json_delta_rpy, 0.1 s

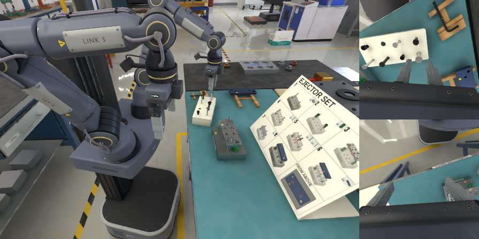R 302 -242 281, 0 0 -100, 0 100 0, 110. L 393 259 126, 0 0 -100, 28 96 0, 31. Base. Camera 433 -616 589, -19 76 -62, 97 22 -2

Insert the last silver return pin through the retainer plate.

{"left": {"position": {"x": 0.4, "y": 0.0, "z": -4.3}}}
